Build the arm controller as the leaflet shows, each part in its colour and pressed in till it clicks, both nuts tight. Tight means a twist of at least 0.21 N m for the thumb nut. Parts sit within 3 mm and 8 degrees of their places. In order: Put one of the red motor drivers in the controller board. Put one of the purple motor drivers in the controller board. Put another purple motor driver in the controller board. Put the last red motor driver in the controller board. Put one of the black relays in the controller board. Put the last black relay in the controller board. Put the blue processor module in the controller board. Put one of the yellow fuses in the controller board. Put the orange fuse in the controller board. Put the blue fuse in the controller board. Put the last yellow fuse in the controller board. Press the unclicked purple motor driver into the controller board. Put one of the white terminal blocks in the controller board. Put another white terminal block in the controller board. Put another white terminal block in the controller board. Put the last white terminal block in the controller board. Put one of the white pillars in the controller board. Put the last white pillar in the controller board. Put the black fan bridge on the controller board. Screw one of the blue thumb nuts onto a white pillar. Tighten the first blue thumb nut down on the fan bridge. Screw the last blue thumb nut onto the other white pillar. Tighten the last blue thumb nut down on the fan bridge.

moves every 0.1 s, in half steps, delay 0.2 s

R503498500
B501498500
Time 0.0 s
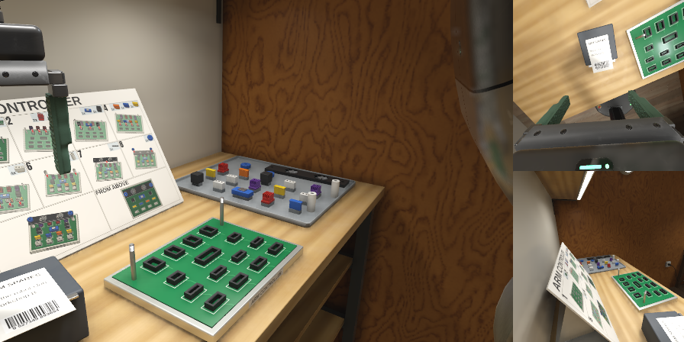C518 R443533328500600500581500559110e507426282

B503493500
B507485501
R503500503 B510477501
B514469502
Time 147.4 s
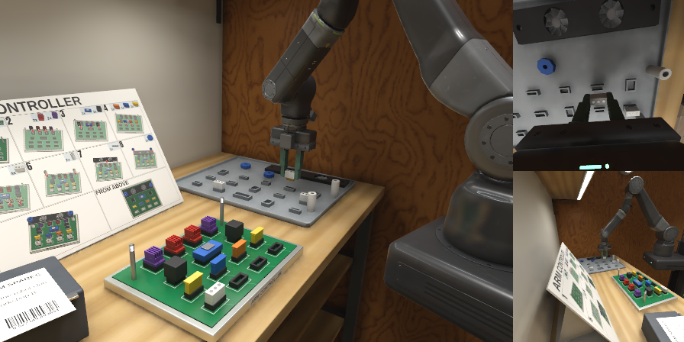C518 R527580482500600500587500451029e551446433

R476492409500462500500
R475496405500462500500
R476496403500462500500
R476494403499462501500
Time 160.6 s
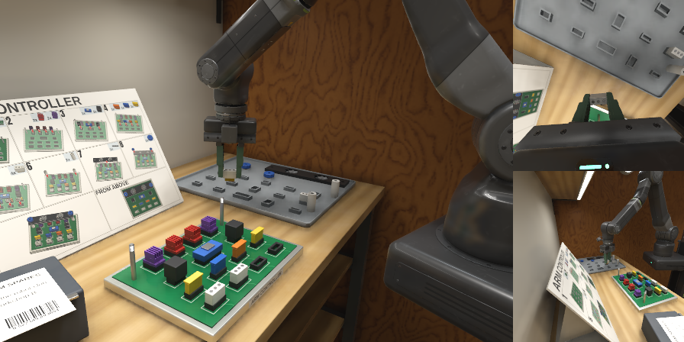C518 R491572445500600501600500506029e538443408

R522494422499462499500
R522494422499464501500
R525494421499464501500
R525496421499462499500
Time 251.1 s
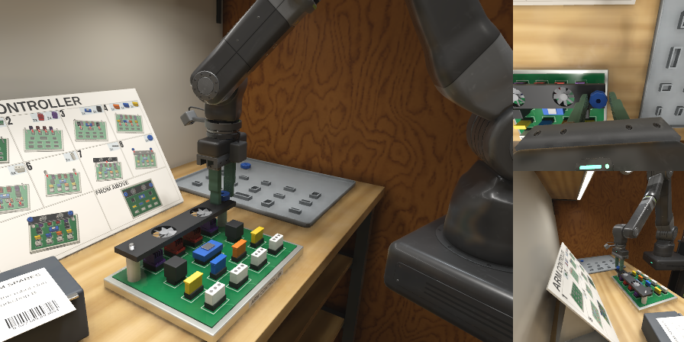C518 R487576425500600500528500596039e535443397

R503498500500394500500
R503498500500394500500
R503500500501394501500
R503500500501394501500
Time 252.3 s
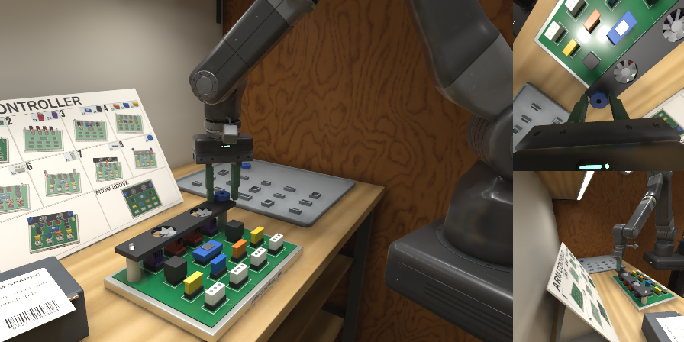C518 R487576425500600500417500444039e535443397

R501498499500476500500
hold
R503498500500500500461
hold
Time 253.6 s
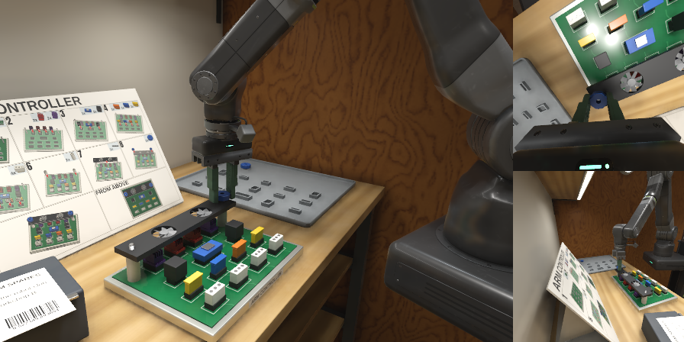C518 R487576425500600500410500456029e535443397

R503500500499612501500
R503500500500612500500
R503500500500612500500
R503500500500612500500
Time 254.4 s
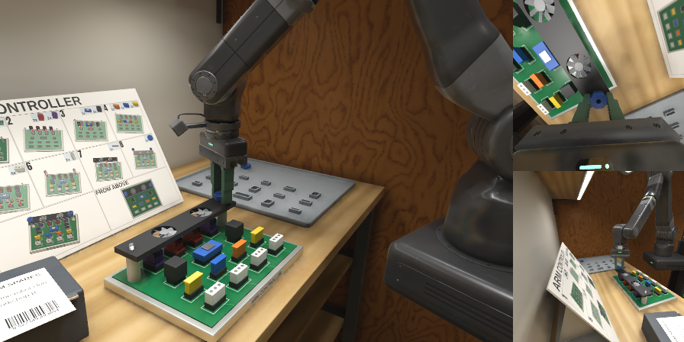C518 R487576425500600500463500593029e535443397

R504500498500612500500
R504500498500612500500
R504500498500612500500
R504500498500610500500
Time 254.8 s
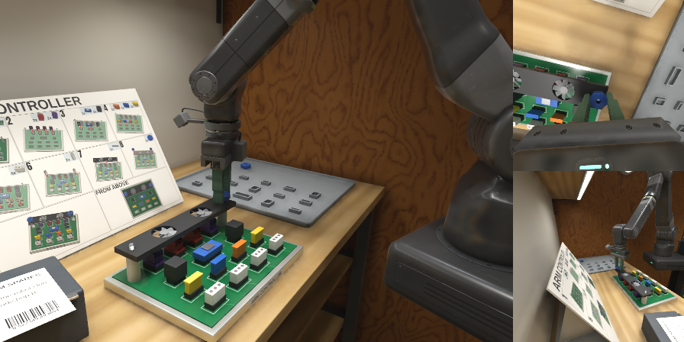C518 R487576425500600500543500590029e535443397

R504500498500610500500
R504500498500612500500
R504500498500612500500
R504500498500604500500
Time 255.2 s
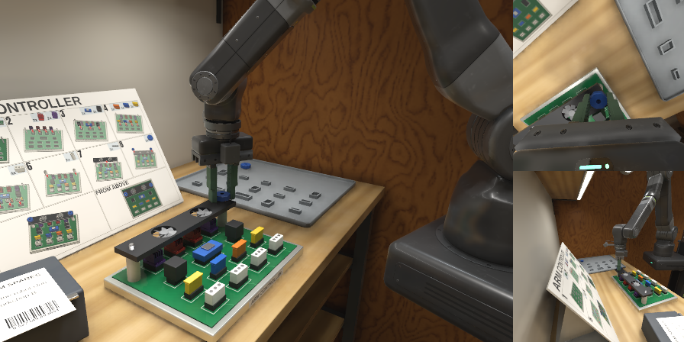C518 R487576425500600500595500530029e535443397

R504500498500568500500
R503500497500528500500
hold
hold
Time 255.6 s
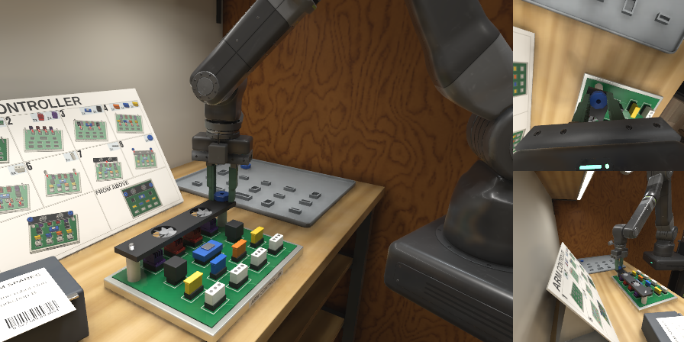C518 R487576425500600500598500481030e535443397

R504500498500502500515
hold
hold
R501498499
hold
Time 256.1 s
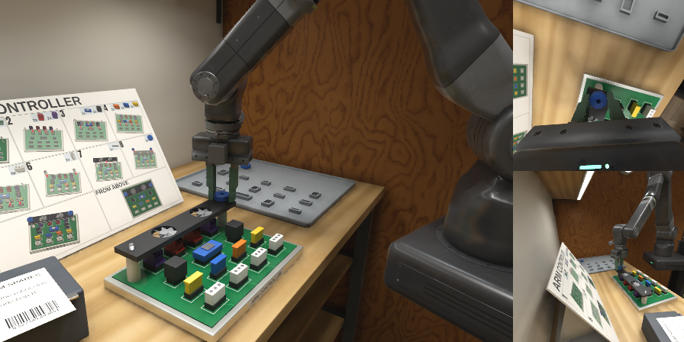C518 R487576425500600500598500480045e535443397

hold
hold
R501478501
R503458503
R510450512500494500500
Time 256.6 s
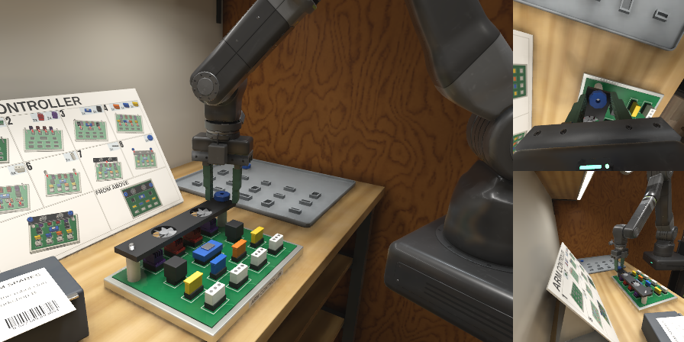C518 R487576425500600500598500480044e536442397

R519456526500486500500
R528476546500474500500
R537496560500466500500
R542508567500462500500
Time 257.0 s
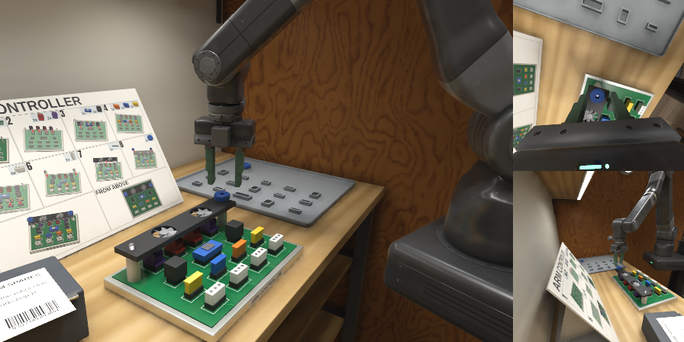C518 R489567429500600500599500487044e542438399

R543508568500462500500
R543508568500462500500
R540508568501462499500
R536508570503462500500
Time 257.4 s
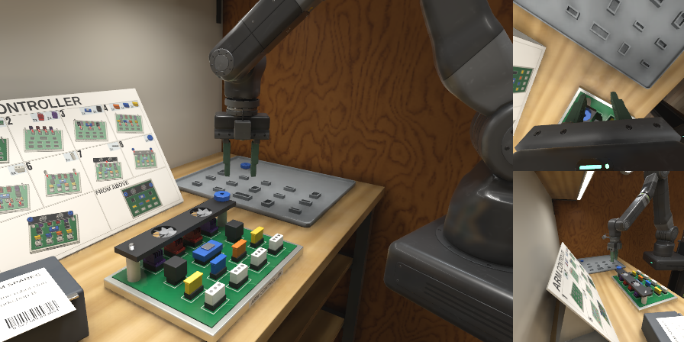C518 R498568443500600500599500515044e544439407

R533508570501462501500
R527506570500462500500
R523506571501462499500
R518508580501464499500
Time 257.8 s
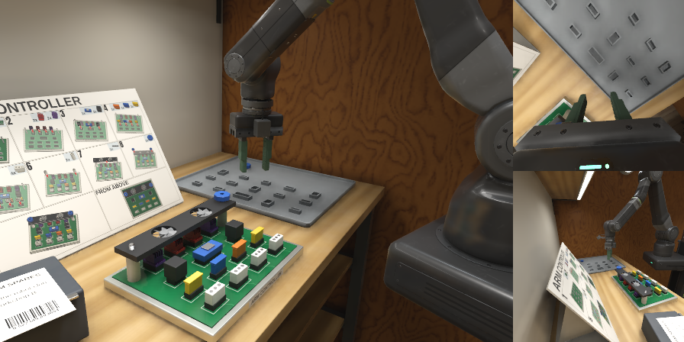C518 R505570458500600500591501542044e546441416

R512508589500464500500
R504508598500462500500
R497508602501462501500
R489508605501462501500
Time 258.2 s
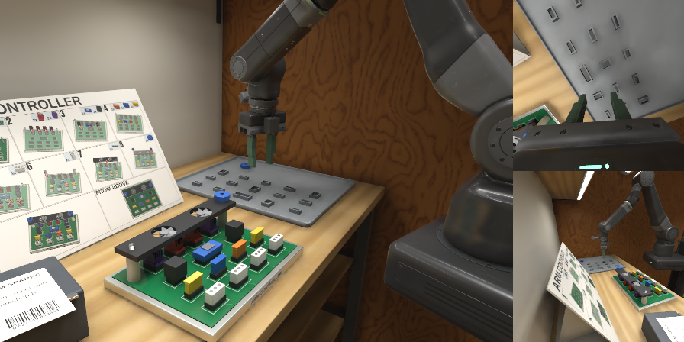C518 R508572476500600499576500565044e545446427

R483508605503462500500
R480508605501462499500
R479508607500462500500
R479508607501462501500
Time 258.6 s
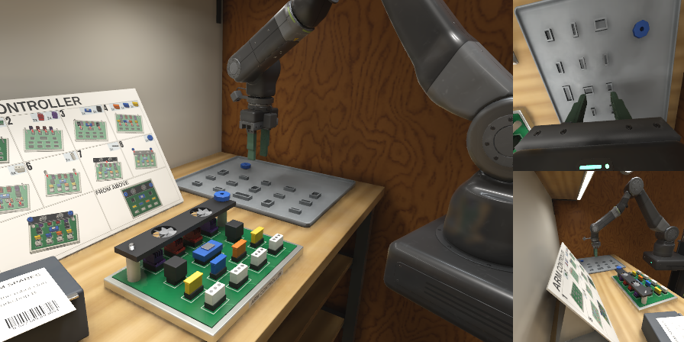C518 R505574499500600500554500584044e542457440

R479510604501462501500
R480516600501464501500
R481524587501468501500
R489538555503480500500
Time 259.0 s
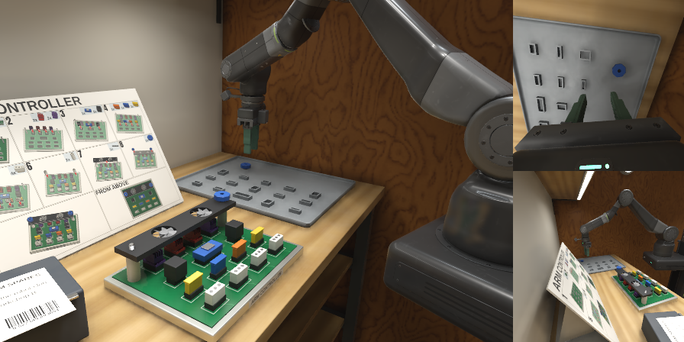C518 R500576522500600499529501596044e539473453

R496544524503492500500
R500530506
hold
hold
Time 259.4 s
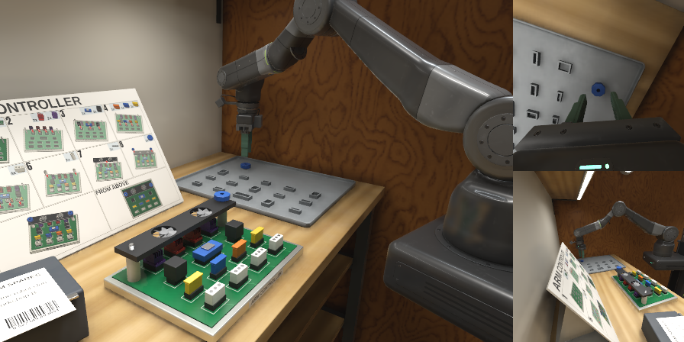C518 R498585532500600500516500599044e537484459

hold
hold
hold
R500498497
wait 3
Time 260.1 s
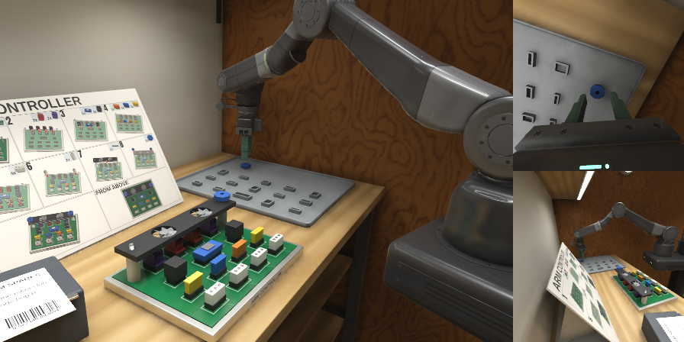C518 R498585532500600500517500599044e537484459

R501500499500490500500
R501502499500480500500
R500502497500472500500
R500502497500466500500
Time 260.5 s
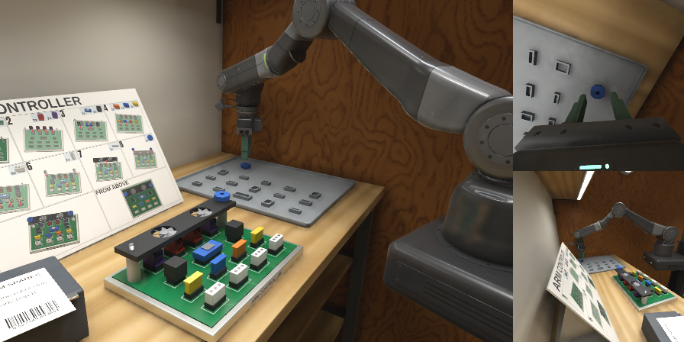C518 R498585532500600500510500600044e537484459

R503504497500462500500
R503504497500462500500
R501504499500462500500
R501504499500464500500
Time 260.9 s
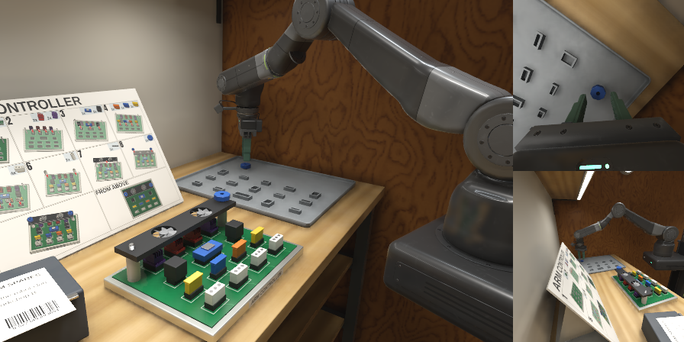C518 R498586532500600500483500599044e536485459

R501508499500468500500
R503512497500474500500
R500526497500484500500
R500536497
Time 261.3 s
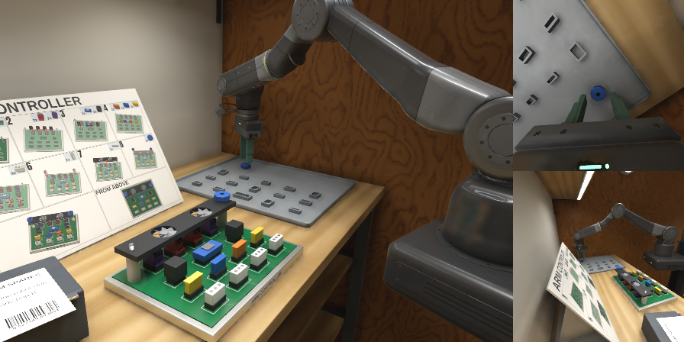C518 R498588532500600500460500592044e536486459

R501526499
R501508499
R501498499
R501498499500500500460
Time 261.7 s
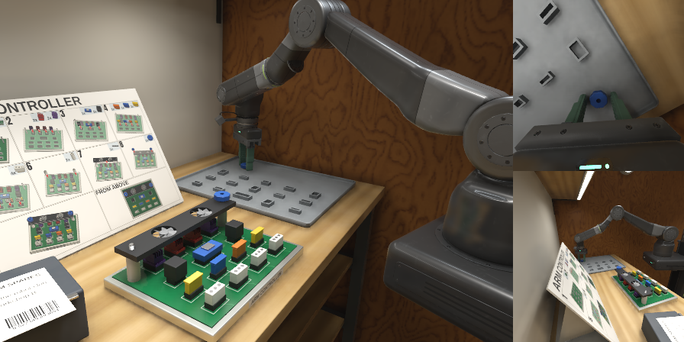C518 R498594532500600500458500591044e535489460

R501498499500500500460
R501498499500500500460
hold
R501498499501500501460
R501498499501500501490
R501498499500500500490
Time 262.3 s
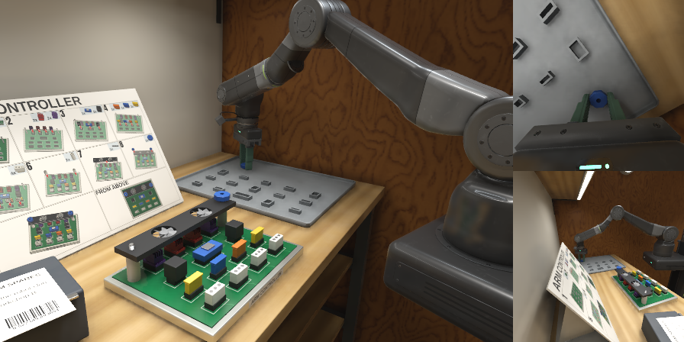C518 R498594532500600500458500591030e535489460

R501498499500500500490
hold
hold
hold
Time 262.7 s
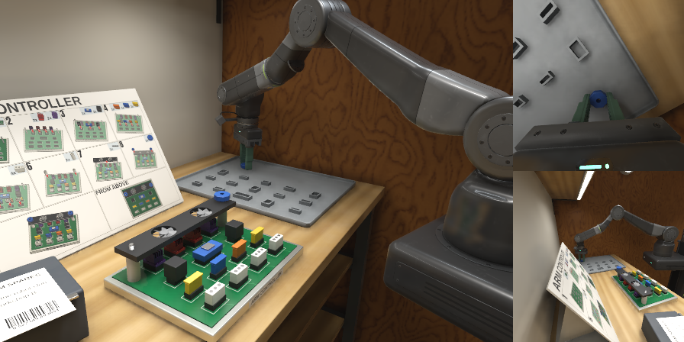C518 R498594532500600500458500591029e535488460

hold
R501486499
R500470497
R498450490
R495440476500498500500
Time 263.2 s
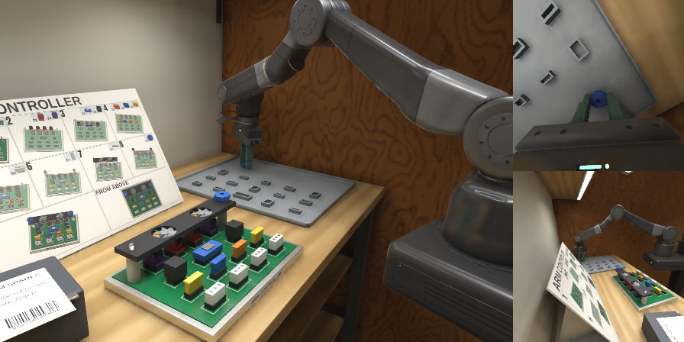C518 R498591532500600500458500591029e536487460

R487448447499484499500
R479462417499470499500
R473478397500464500500
R473484392500464500500
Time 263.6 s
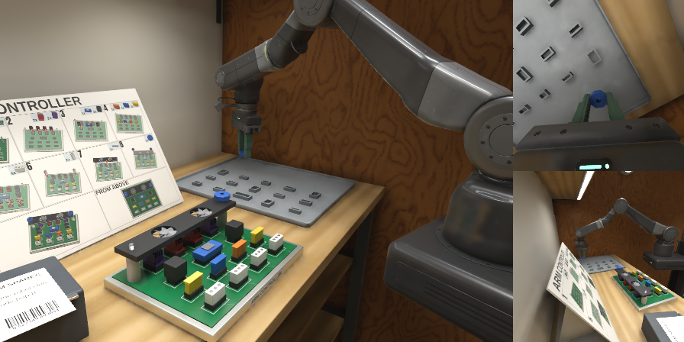C518 R494580519500600500445500584029e536475452

R471490390500466500500
R471490390500466500500
R473490389500464500500
R473488389500464500500
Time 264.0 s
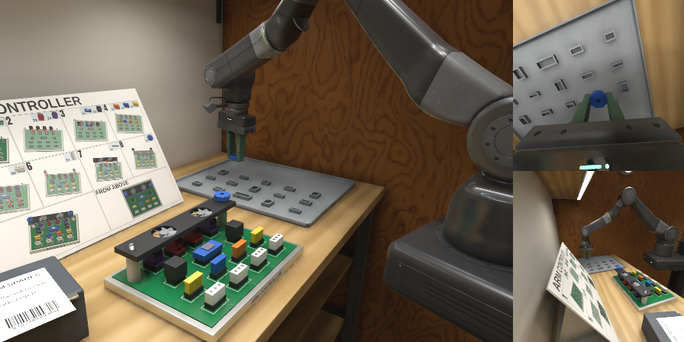C518 R489578498500600500428500569029e533464439

R473488389499466499500
R474488390497466500500
R473490392499464501500
R473490392500464500500
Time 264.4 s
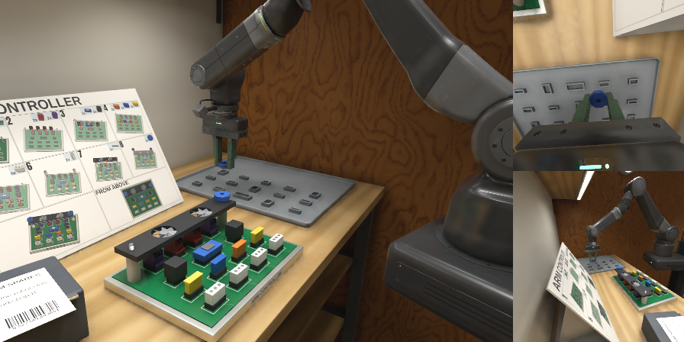C518 R483576475500600500412500548029e531456425

R471488390500464500500
R473488389499466501500
R474488390499466501500
R473490392500464500500
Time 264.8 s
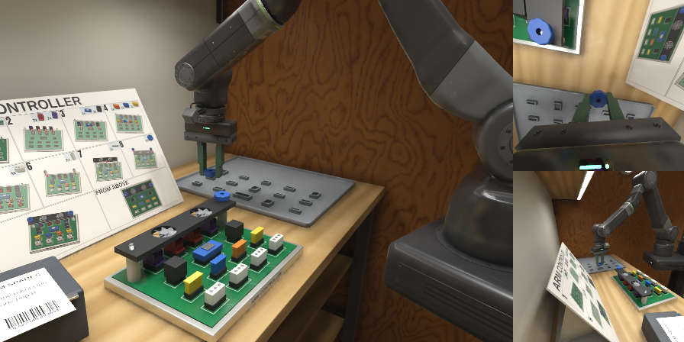C518 R477574451500600500403500523029e530451411

R473490392499464499500
R474490390499466499500
R474488390499466501500
R474488390499464501500
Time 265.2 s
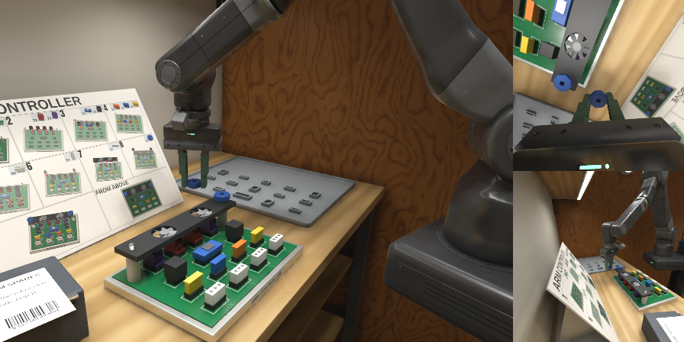C518 R470572428501600500400501497029e529448398

R473488392499464501500
R473490392500466500500
R474490390500466500500
R474490390497464500500
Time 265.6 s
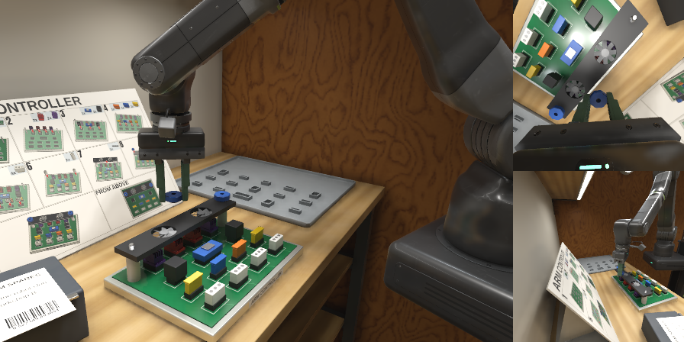C518 R463570402500600501405500468029e528447386

R473488392497464500500
R476492397500468500500
R484508424500476500500
R492522456499486501500
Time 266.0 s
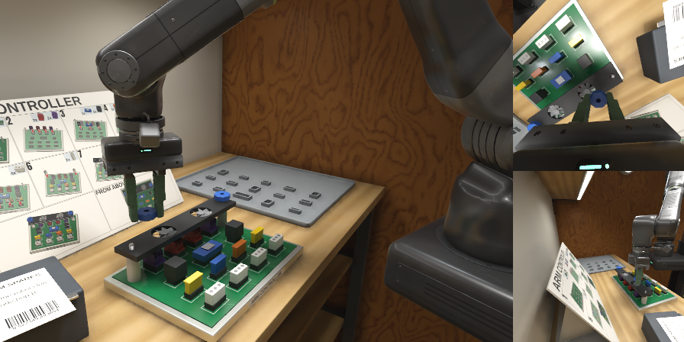C518 R458569382501600500415501448029e527448374

R495518485499494501500
hold
hold
hold
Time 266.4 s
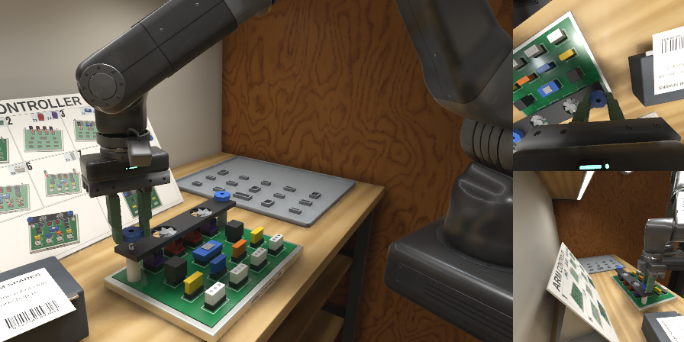C518 R457572376500600500418500442029e525451371

R503498500
hold
R504498501
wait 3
R499506501
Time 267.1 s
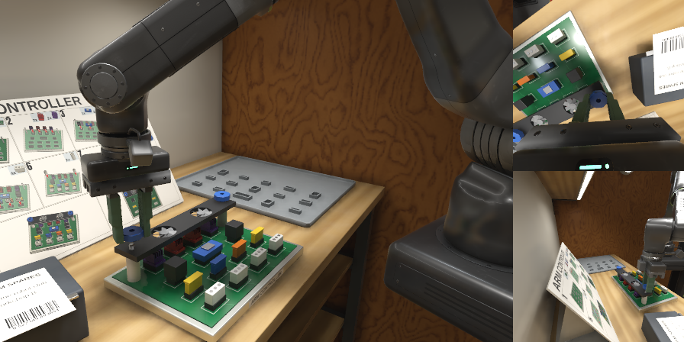C518 R457572376500600500418500442029e525450371

R499514501
R500514503
R501510501
hold
hold
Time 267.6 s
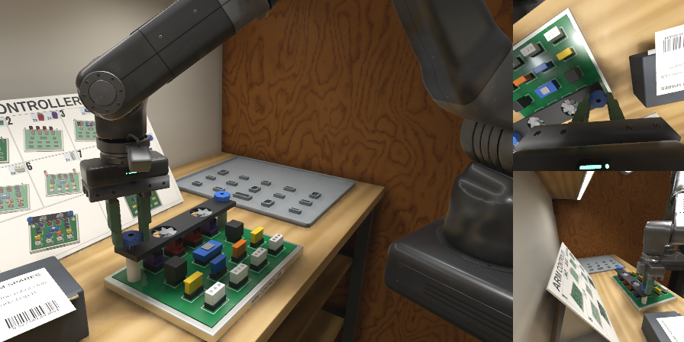C518 R456574377500600500418500442029e524452371

R503500500500546500500
R503500500500592500500
R503500500500610500500
R503500500500612500500
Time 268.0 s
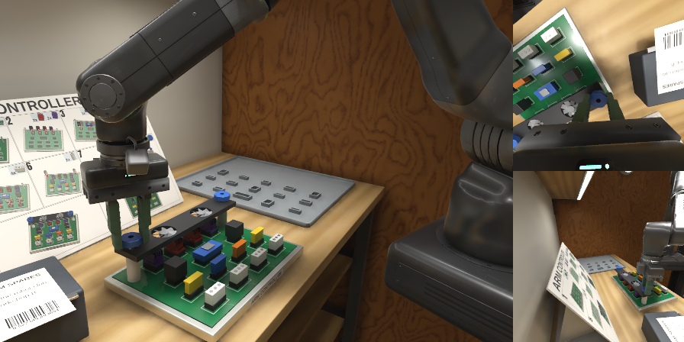C518 R456575377500600500407500462029e524452371

R503500500500612500500
R503500500500612500500
R503500500500612500500
R503500500499612501500
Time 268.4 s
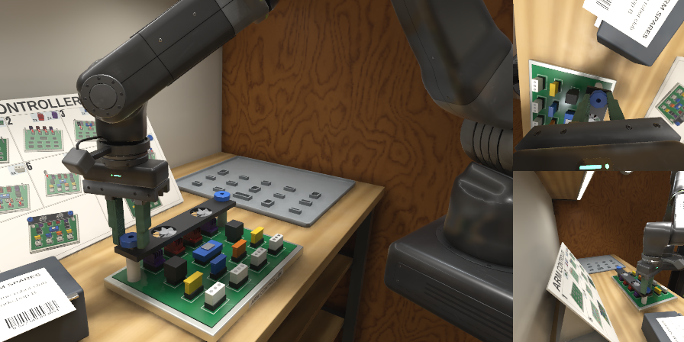C518 R457575377500600500409500542029e524452371

R501500501499612501500
R501500501500612500500
R501500501500612500500
R501500501499612501500
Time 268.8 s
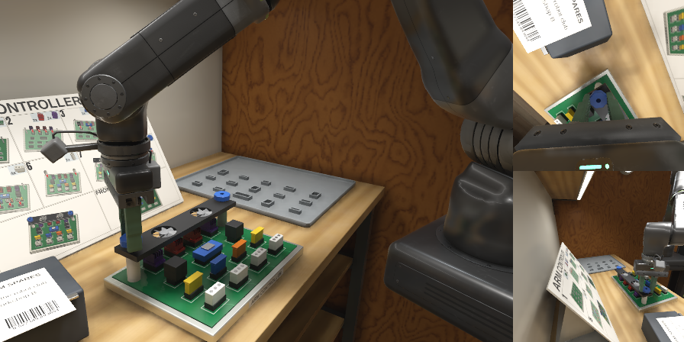C518 R457575376500600500469500595029e524452371

R501500501500612500500
R501500501500612500500
R501500501499612501500
R501500501500612500500
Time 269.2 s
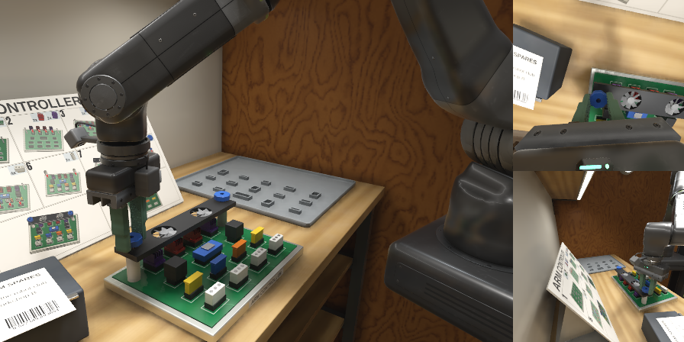C518 R457575376500600500549500587029e523452371

R501500501500614500500
R501500501500614500500
R503500503500612500500
R503500503500612500500
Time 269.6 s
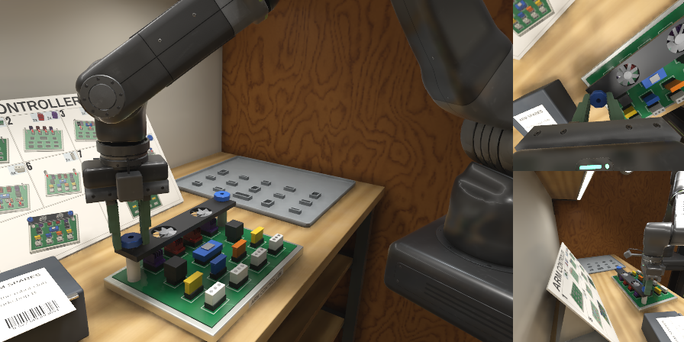C518 R456575376500600500597500522029e523452371

R503500503500612500500
R503500503500612500500
R503500503500612500500
R503500503500604500500
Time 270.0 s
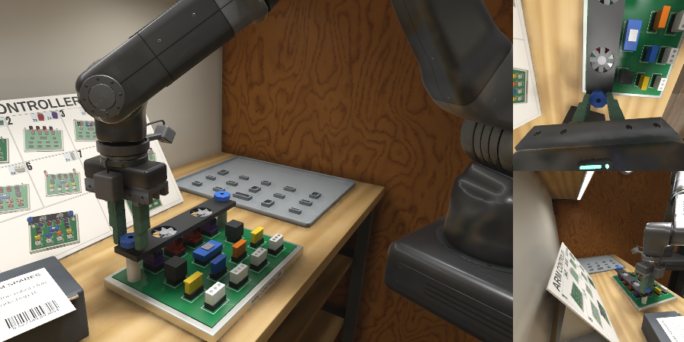C518 R456575376500600500583500444029e523452371

R504500501500566500500
R504500501500526500500
hold
hold
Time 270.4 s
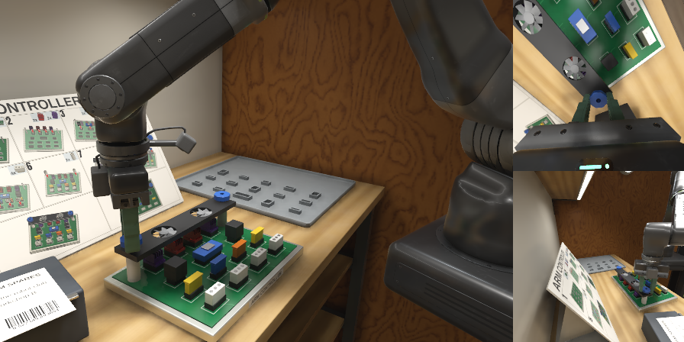C518 R456575376500600500536500407029e523452371

R504500501500498500510
hold
hold
hold
R500498500500492500500
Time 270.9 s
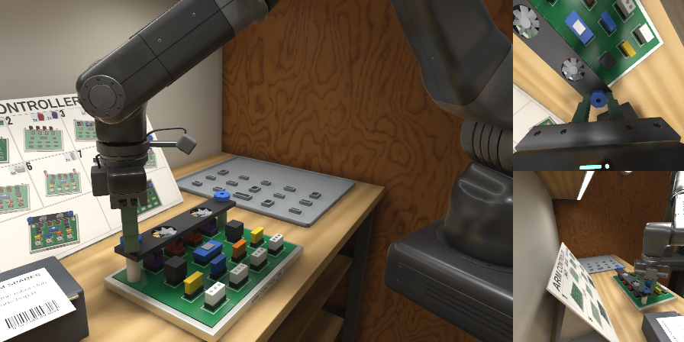C518 R457575376500600500536500407039e523452371

R500498500500456500500
R501498501500418500500
R503498500500398500500
R503498500500394500500
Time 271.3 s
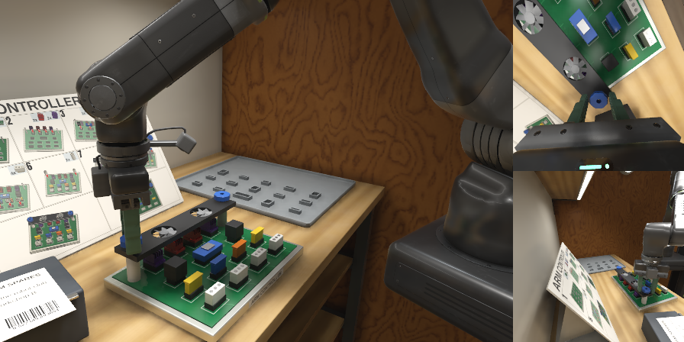C518 R456575377500600500555500416039e523452371

R503498500500392500500
R501498501500392500500
R500498500500394500500
R501500499500394500500
